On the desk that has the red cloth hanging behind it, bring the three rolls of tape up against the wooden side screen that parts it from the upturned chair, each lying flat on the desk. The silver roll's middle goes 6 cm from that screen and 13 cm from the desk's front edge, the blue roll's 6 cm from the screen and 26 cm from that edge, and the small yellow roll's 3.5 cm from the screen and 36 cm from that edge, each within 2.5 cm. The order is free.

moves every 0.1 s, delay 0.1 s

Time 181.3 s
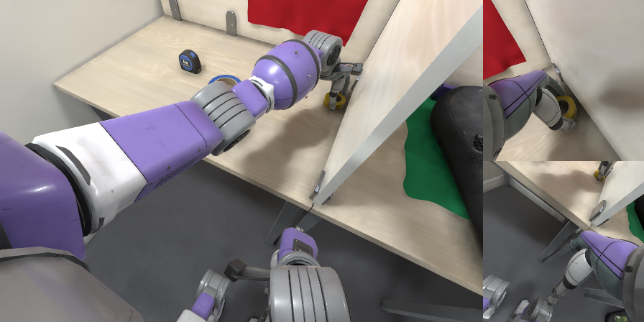C558 R518617261489597480546523586096t515488623i521606624m504606625r487607622e525601186 L572605371526596487441505420052t516488624i522422626m504419626r488423622e489562309

hold
L500501499t500488499i499507499m500504499
Lt499500500i500501500m500501500r500499500
L499501500t500501500i500499500m500499500
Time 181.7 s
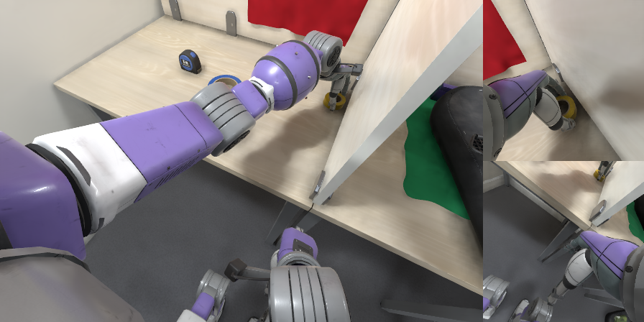C558 R518617261489597480546523586096t515488623i521606624m504606625r487607622e525601186 L572605371526596487441505420053t516488624i521422626m504419626r488423622e489562309

Lt500501500i500498500m500498500r500498500
Lt500501500i500497500m500497500r500497500
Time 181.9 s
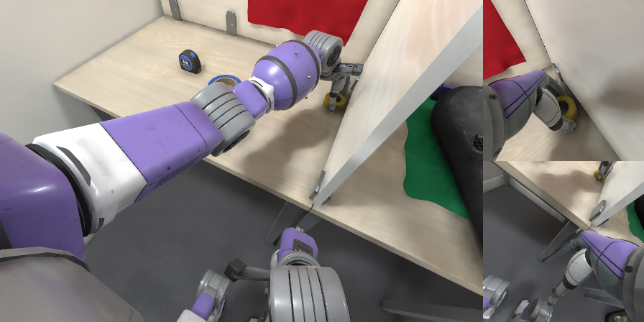C558 R518617261489597480546523586096t515488623i521606624m504606625r487607622e525601185 L572605371526596487441505420055t515490624i521422626m504418626r488423621e489562309

L500500500t500502500i500497500m500497500r500496500
Lt500507500i500490500m500492500r500489501
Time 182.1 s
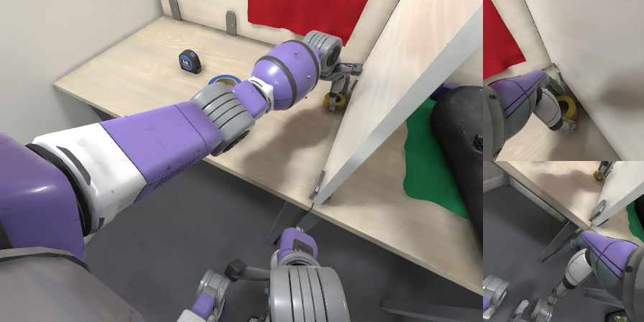C558 R518617261489597480546523586096t515488623i521606624m504606625r487607622e525601186 L572605371526596486441505420058t515491624i522419626m504416626r488422621e489562309

L500497500t500506500m500494500r500487500
L500488500r500485499
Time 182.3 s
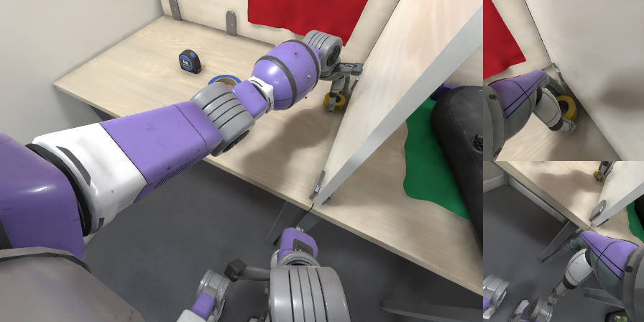C558 R518617261489597480546523586096t515488623i521606624m504606625r487607622e525601185 L572605371526596486441505420063t515493624i522416626m504414626r488418622e489562309

L494480501t500501500r500494499
L477477501r499500500
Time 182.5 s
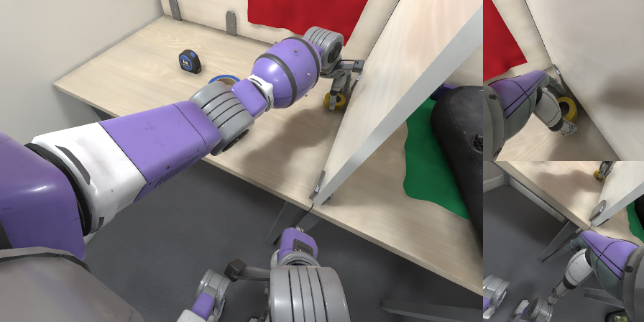C558 R518617261489597480546523586096t515488623i521606624m504606625r487607622e525601185 L572603371526596486441505419072t515497624i522410626m504410626r488408621e489562309

L459481502500501500500r500503501
L448486502501503501500r500503501
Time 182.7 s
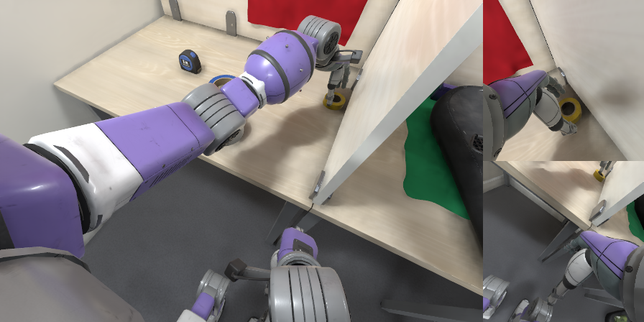C558 R518617261489597480546523586096t515488623i521606624m504606625r487607622e525601186 L566597372526596487441505419072t515497624i522410626m504410626r487407621e485564310

L446489502503507502500
L443491502504510502500r500501500
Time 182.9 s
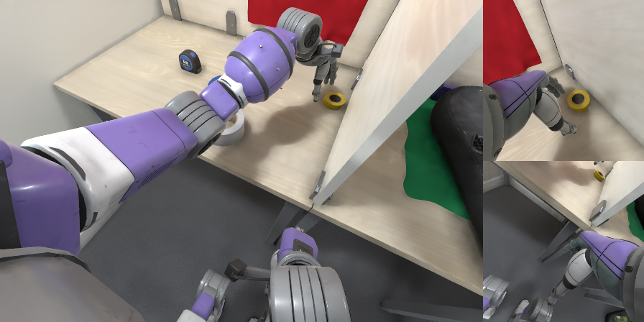C558 R518617261489597480546523586096t515488623i521606624m504606625r487607622e525601185 L555594372525596487439506421072t515497624i522410626m504410626r488409622e476568311

L442493504505511503500
L443494504505512503500
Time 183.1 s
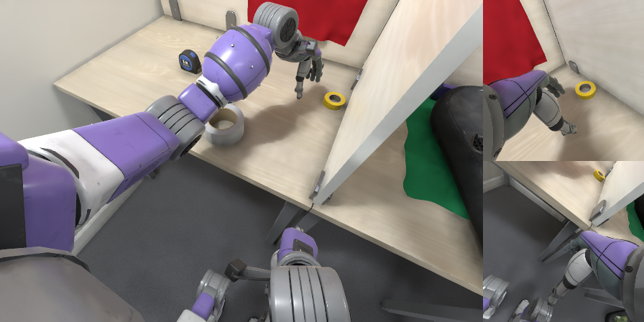C558 R518617261489597480546523586096t515488623i521606624m504606625r487607622e525601185 L544593373523597489433508426072t515497624i522410626m504410626r488409622e466571312

L443495505505512504500
L443496505505512503500
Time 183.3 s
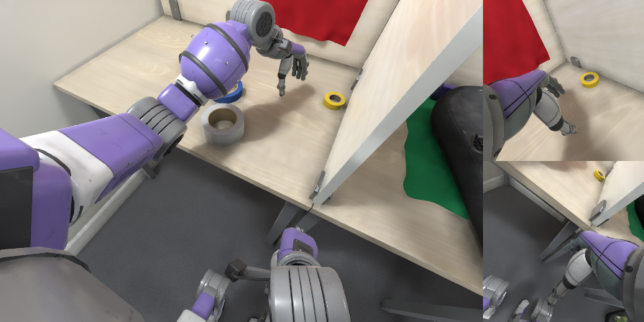C558 R518617261489597480546523586096t515488623i521606624m504606625r487607622e525601185 L532591373520598492427509432072t515497624i522410626m504410626r488409622e457572313

L443497505505512503500
L442499504505512503500
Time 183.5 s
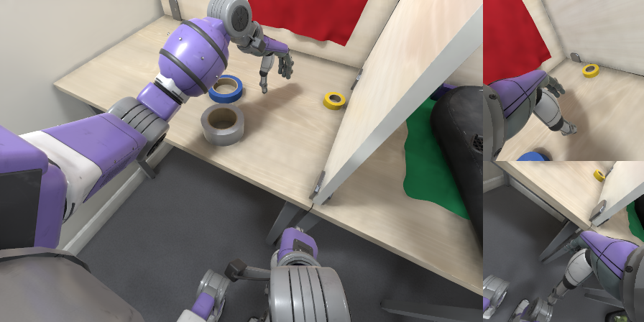C558 R518617261489597480546523586096t515488623i521606624m504606625r487607622e525601185 L520591375517598494422510439072t515497624i522410626m504410626r488409622e449573313

L443500504505512504500
L442500505505512504500
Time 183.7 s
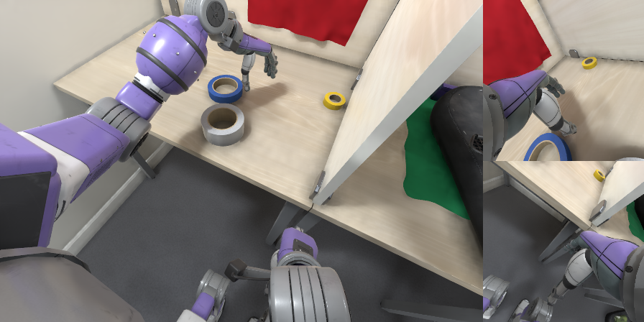C558 R518617261489597480546523586096t515488623i521606624m504606625r487607622e525601185 L508591375515599497417511446072t515497624i522410626m504410626r488409622e440572312

L446498506505512503500
L447498505505511503500
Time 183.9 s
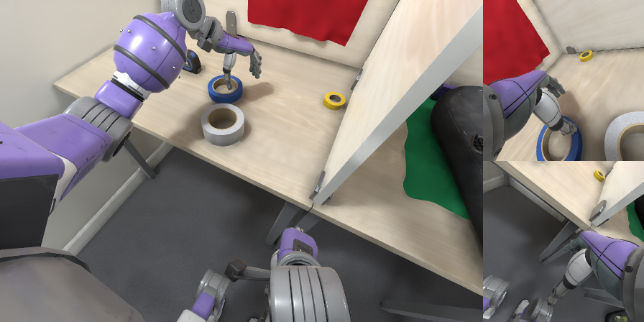C558 R518617261489597480546523586096t515488623i521606624m504606625r487607622e525601185 L500590376513599499413510452072t515497624i522410626m504410626r488409622e432571311

L453499503504509502500
L463500503502505501500
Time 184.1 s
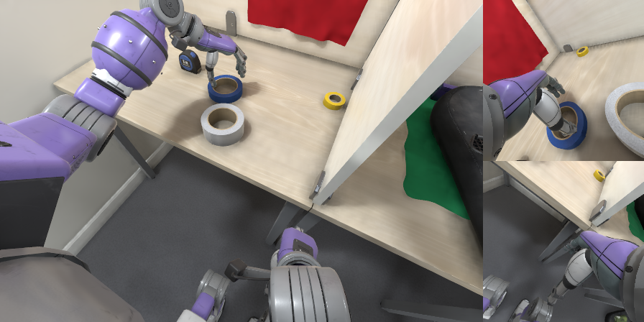C558 R518617261489597480546523586096t515488623i521606624m504606625r487607622e525601185 L486590378510599502409510461072t515497624i522410626m504410626r488409622e426569309

L475501502
L487501501500500501500
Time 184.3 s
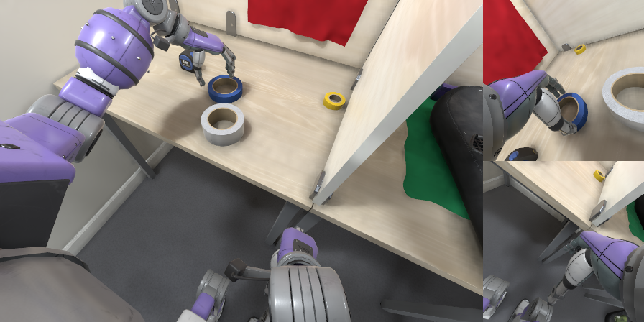C558 R518617261489597480546523586096t515488623i521606624m504606625r487607622e525601185 L479590378510599503407511464072t515497624i522410626m504410626r488409622e421568308

hold
hold
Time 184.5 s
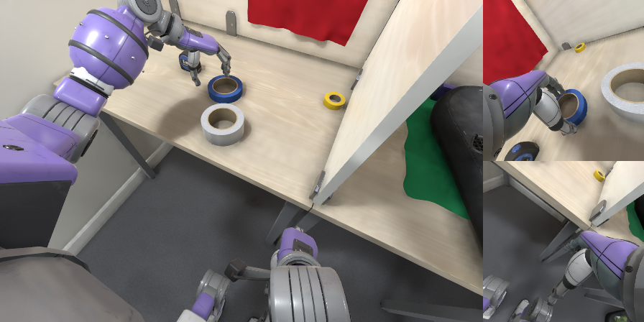C558 R518617261489597480546523586096t515488623i521606624m504606625r487607622e525601185 L477590378510599504407510464072t515497624i522410626m504410626r488409622e419567307

hold
L499511500t500496500i499503500m500504500r500503500
L498522499t500490500i499509500m500509500r500509500
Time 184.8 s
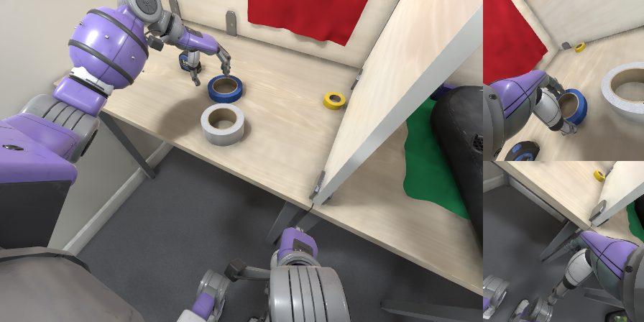C558 R518617261489597480546523586096t515488623i521606624m504606625r487607622e525601185 L477590378510599504407510464072t515497624i522410626m504410626r488409622e419567308

L498528499t500489500i500511500m500511500r500511500
L499528499t500494500i500502500m500501500r500505500
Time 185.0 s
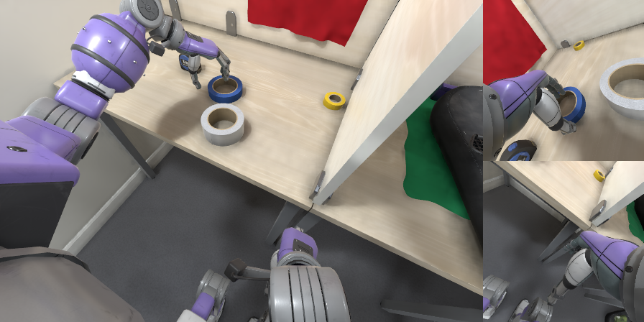C558 R518617261489597480546523586096t515488623i521606624m504606625r487607622e525601186 L476594378509599503407510464064t515493624i521414626m504414626r488413622e419568306

L500521499t499500500i500501500m500501500
L500515499t500501500i500501500m500501500r500502500
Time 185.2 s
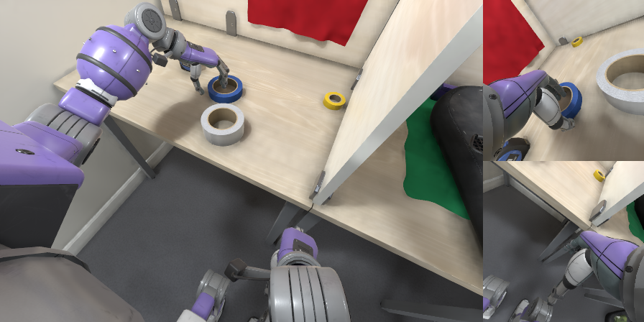C558 R518617261489597480546523586096t515488623i521606624m504606625r487607622e525601185 L476599378510599503407510464053t515487624i521419626m504419626r488419622e419570305

L500508500t500492499i500507499m500505499
Lt500498500i500502500m500502500
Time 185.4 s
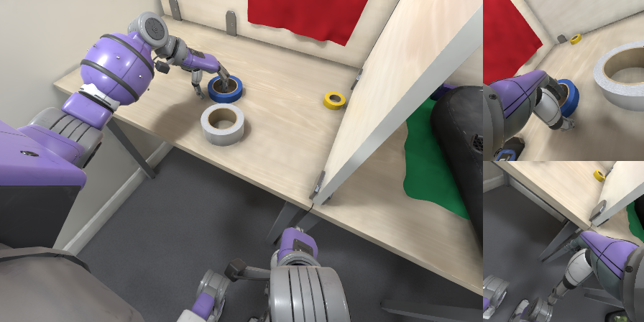C558 R518617261489597480546523586096t515488623i521606624m504606625r487607622e525601185 L476603378510599503407510464054t515488624i521419626m504418626r488419622e420572304

Lt500496500i500502500m500502500
Lt500502500i500499500
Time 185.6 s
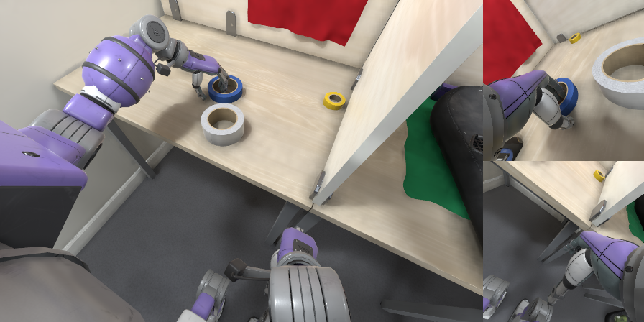C558 R518617261489597480546523586096t515488623i521606624m504606625r487607622e525601185 L476604378509599503407510464047t515484624i521422625m504421625r488421622e420572304

Lt500498500i500503500m500503500r500503500
L500500500t500493500i500508500m500508500r500509500
L500501500t500489500i500512500m500512500r500512500
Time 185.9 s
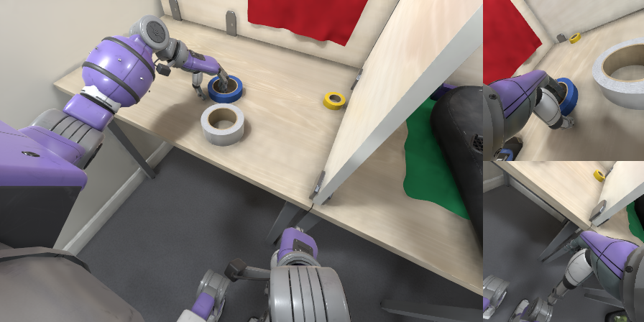C558 R518617261489597480546523586096t515488623i521606624m504606625r487607622e525601185 L476604378509599503407510464045t515483624i521423625m504423625r488423622e420572304

Lt500489500i500512500m500512500r500513500
Lt500490500i500512500m500513500r500513500
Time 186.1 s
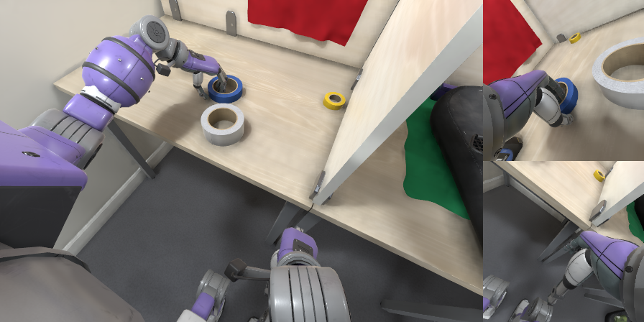C558 R518617261489597480546523586096t515488623i521606624m504606625r487607622e525601185 L476604378509599503407510464030t515476624i521432625m504431626r488431622e420572304

Lt500490500i500505500m500506500r500506500
Lt499500500i500500499m500505500r500505499
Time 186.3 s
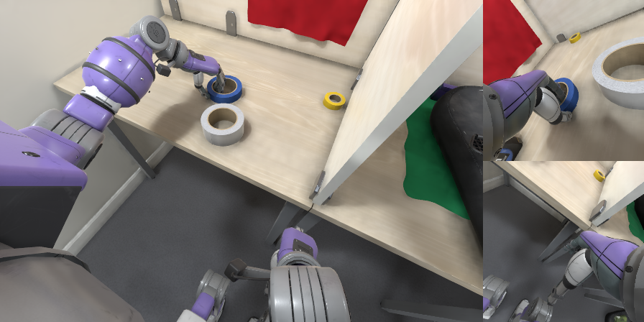C558 R518617261489597480546523586096t515488623i521606624m504606625r487607622e525601185 L476604378509599503407510464018t515471625i521437626m504439626r488439622e420572304

Lt501490496i500507497m500502498r500503500
Lt502479492i499515495m500505497r500504498
Lt503477491i499515495r500504498
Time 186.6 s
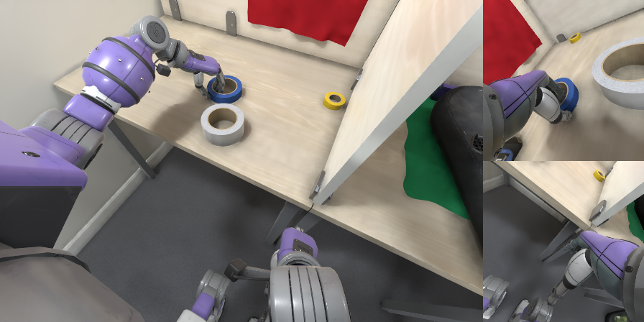C558 R518617261489597480546523586096t515488623i521606624m504606625r487607622e525601185 L476604378509599503407510464015t515469624i521438625m504442624r487441622e420572304

Lt502480493r500505498
Lt502479493i500515496m501503499r501503499
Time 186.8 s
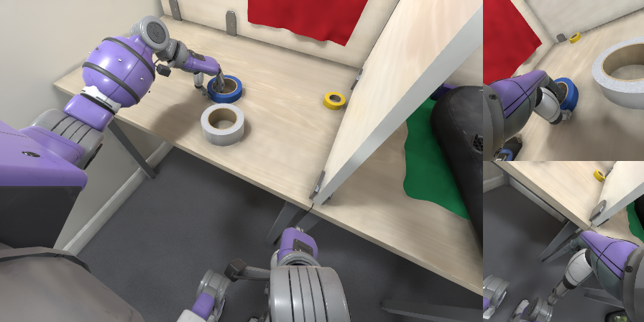C558 R518617261489597480546523586096t515488623i521606624m504606625r487607622e525601185 L476604378509599503407510464013t516468623i520438625m504443624r487441621e420572304

hold
L500498500i500515495m500503499r501503499
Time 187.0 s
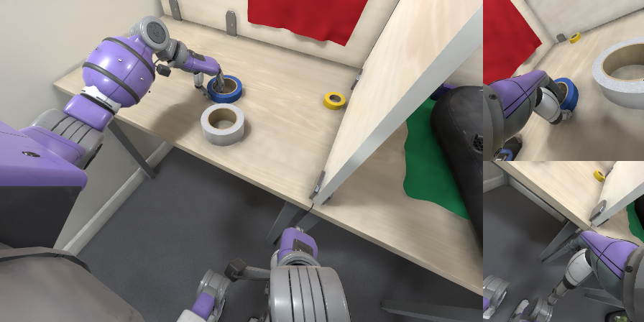C558 R518617261489597480546523586096t515488623i521606624m504606625r487607622e525601185 L476604378509599503407510464013t516468624i521438625m504443624r488441622e420572304

L504489498
L510479495
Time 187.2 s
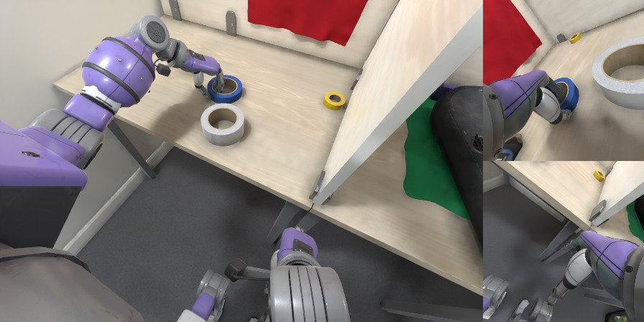C558 R518617261489597480546523586096t515488623i521606624m504606625r487607622e525601185 L476604378510599503407510464013t516468624i521439626m504443624r488441622e420572304

L523473489
L534475483t501477491
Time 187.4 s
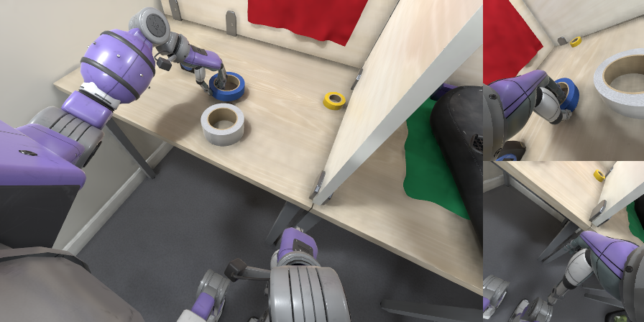C558 R518617261489597480546523586096t515488623i521606624m504606625r487607622e525601185 L479599376509600503407510464013t516468624i521439626m504443624r488441622e420571305

L544480479t502474490i499517494m501504498r500504498
L549486476t502471488i499519493m501505498r500505498
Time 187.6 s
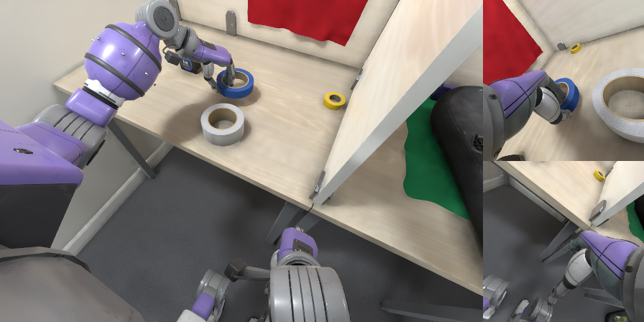C558 R518617261489597480546523586096t515488623i521606624m504606625r487607622e525601185 L487594373509600504407510464012t515468624i521439626m504443624r488440622e421571306

L552492475t503470487i499520492m500506497
L553497475500501499500t503469486i499522491m500508497
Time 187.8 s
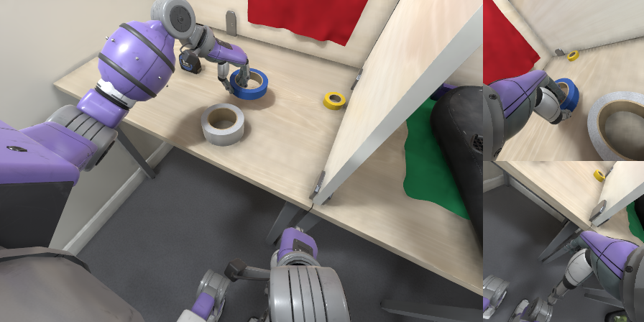C558 R518617261489597480546523586096t515488623i521606624m504606625r487607622e525601185 L495592369509600503407510464012t516468624i521439626m505443624r488441622e425572307

L555502475
L552505477
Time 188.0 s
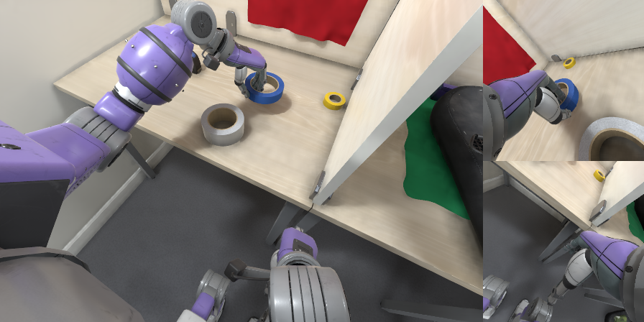C558 R518617261489597480546523586096t515488623i521606624m504606625r487607622e525601185 L509591362509599503407510464011t516467624i519439626m504444624r488441621e430574307

L550507477t502471488
L549509477t502472488i502521492m500506497
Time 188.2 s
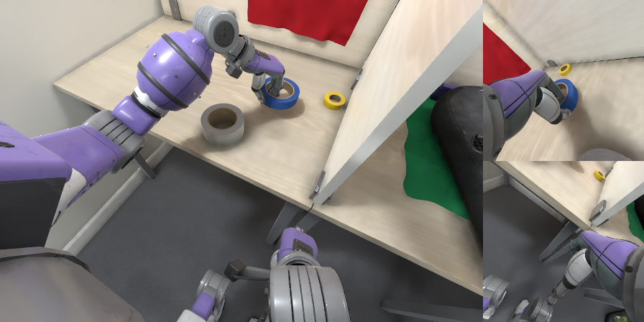C558 R518617261489597480546523586096t515488623i521606624m504606625r487607622e525601185 L519593358510599503407510464011t516467624i518439626m504444624r488442621e437576308

L547512478t501473489i502520492r500503499
L541513481t501474490i501519493m500505498
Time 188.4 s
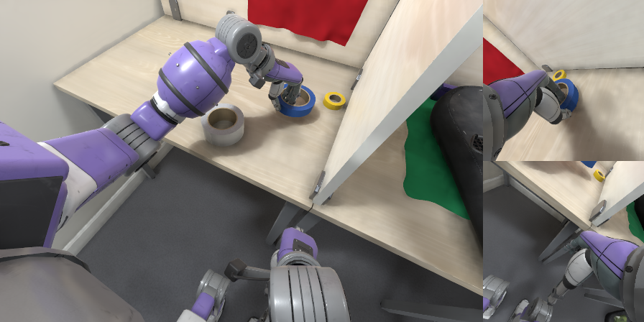C558 R518617261489597480546523586096t515488623i521606624m504606625r487607622e525601186 L529595353509599503407510464011t516468624i521439626m504444624r488441621e443578308

L533513485t501476491i499517494
L522510491t501476491i499516494
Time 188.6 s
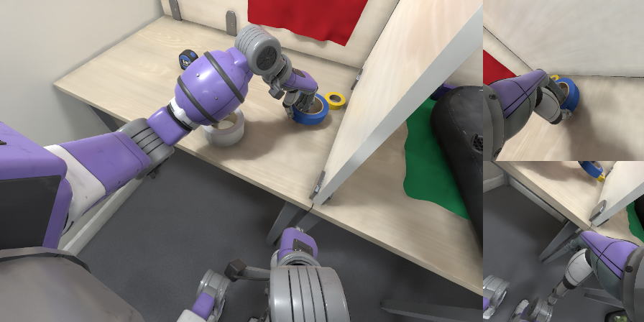C558 R518617261489597480546523586096t515488623i521606624m504606625r487607622e525601185 L538598349510599503407510464012t515468624i521439626m504444624r488440622e450580307

L511506495t501477492m501505498
L504502498t501478493i499515495m501504498
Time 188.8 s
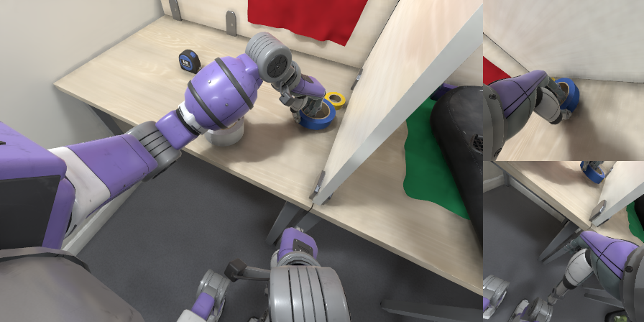C558 R518617261489597480546523586096t515488623i521606624m504606625r487607622e525601185 L541600348510599503407510464012t515469624i521439626m504444624r487441622e453581306

Lt501479493i499514495
L500500500
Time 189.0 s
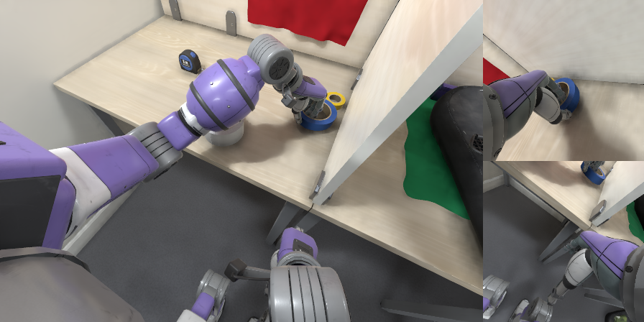C558 R518617261489597480546523586096t515488623i521606624m504606625r487607622e525601185 L542600347510599503407510464012t515469624i521440626m504444624r487441622e454581305

L500501500t501480493i499513495r500503499
L505506497
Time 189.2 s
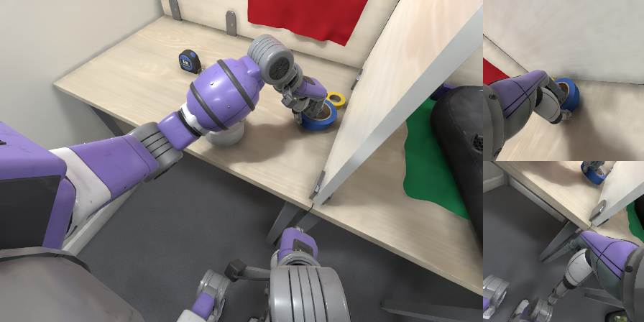C558 R518617261489597480546523586096t515488623i521606624m504606625r487607622e525601185 L542600347510599503407510464012t515469624i521440626m505444624r487441622e454581305

L510511495t501478492i500514495
L510512495t501477492i500515495r500504499
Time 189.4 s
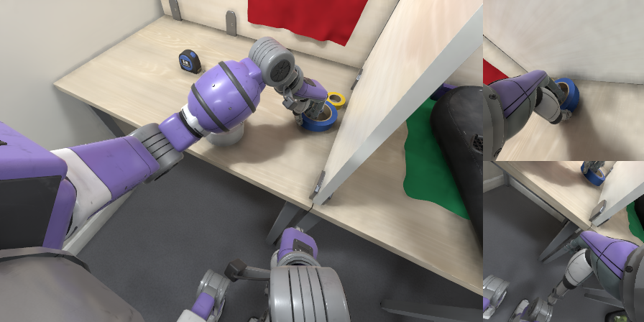C558 R518617261489597480546523586096t515488623i521606624m504606625r487607622e525601185 L543602346510599503407510464012t515469624i520440626m505444624r487441622e454581305

L505508498t502476491i500516494m500505498
L502504499
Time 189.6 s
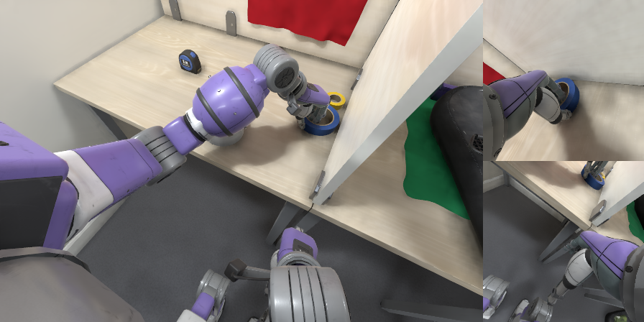C558 R518617261489597480546523586096t515488623i521606624m504606625r487607622e525601185 L545604346510599503407510464012t515469624i521440626m505444624r487440622e456582304

Li499515494
hold
Lt501477492m500504498
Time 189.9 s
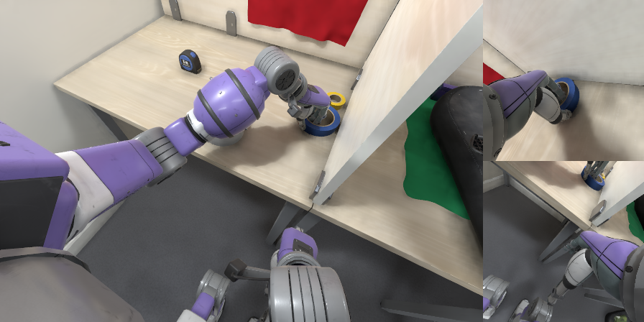C558 R518617261489597480546523586096t515488623i521606624m504606625r487607622e525601186 L545604346510599503407511464012t515469624i521440626m504444624r487441622e456583304

Lt501483494i500511496m500503498
Lt500494499i500504499m500501500r500501500
L500500500t500501500i500499500m500499500r500499500
Lt500501500i500499500m500499500r500498500
Lt500501500i500498500m500498500r500498500
Lt500502500i500498500m500497500r500497500
Lt500505499i500494499m500493500r500493500
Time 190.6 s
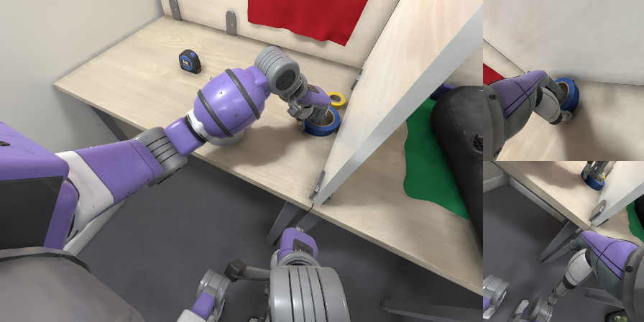C558 R518617261489597480546523586096t515488623i521606624m504606625r487607622e525601185 L545604346510599503407510464016t515471625i521438626m504442624r487439622e456583304

Lt500510500i500490500m500487501r500488499
L500496500t500512500i500487500m500485501r500487499
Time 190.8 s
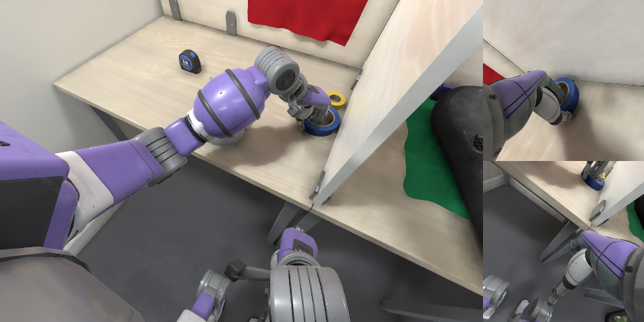C558 R518617261489597480546523586096t515488623i521606624m504606625r487607622e525601185 L545604346510599503407510464020t515473624i521436626m504439624r487436622e456583304

L500487500t500508500m500488500r500490500
L495477500m500493500
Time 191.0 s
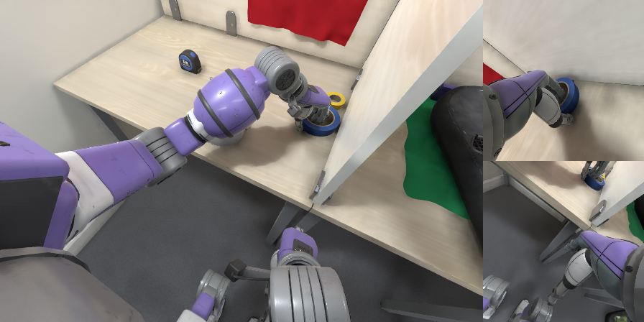C558 R518617261489597480546523586096t515488623i521606624m504606625r487607622e525601185 L545604346510599503407510464032t515478624i521430626m504432625r487430622e456583304

L482472499
L466473498
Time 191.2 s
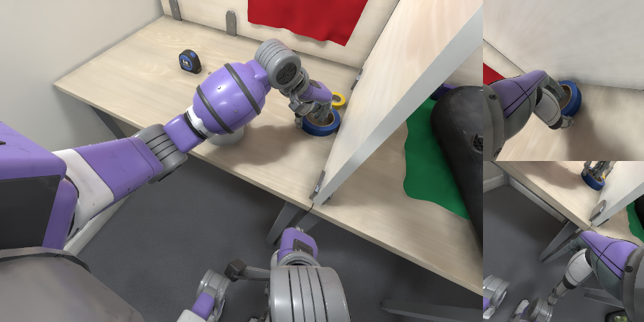C558 R518617261489597480546523586096t515488623i521606624m504606625r487607622e525601185 L545599346510599504407511464045t515483624i521423626m504424625r487423622e456581305

L453479496500502500500
L446484494500504499500
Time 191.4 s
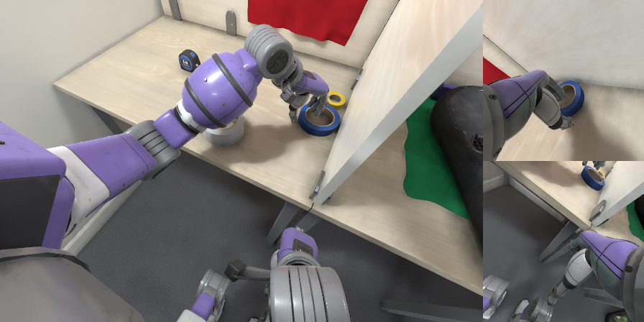C558 R518617261489597480546523586096t515488623i521606624m504606625r487607622e525601185 L538594345510599504407511464046t515484624i521423626m504423625r487422622e451580306

L443488493500505499500
L442490494500505498500
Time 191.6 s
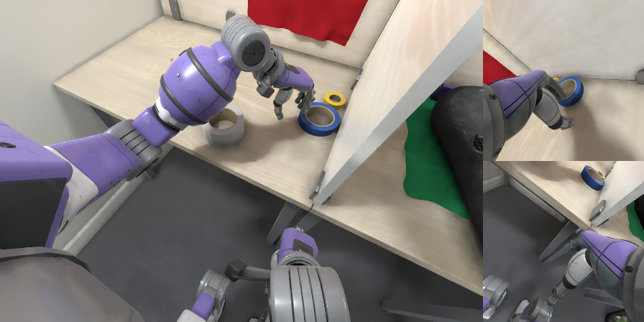C558 R518617261489597480546523586096t515488623i521606624m504606625r487607622e525601185 L528590344511599504406512467046t515484624i521423626m504423625r487422622e442580306

L443492495500505498500
L444493496500505498500
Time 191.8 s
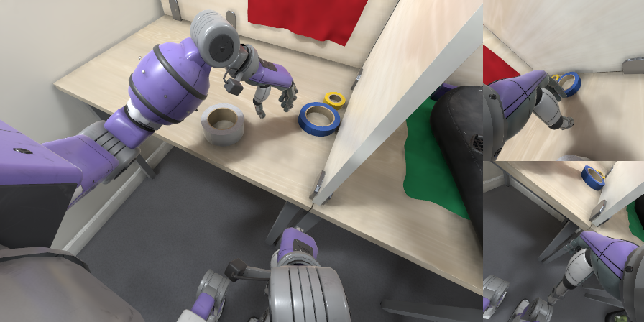C558 R518617261489597480546523586096t515488623i521606624m504606625r487607622e525601185 L519588343512599504406513469046t515484624i521423626m504423625r487422622e430579303

L444494495500505499500e453489480
L446495494500505499500
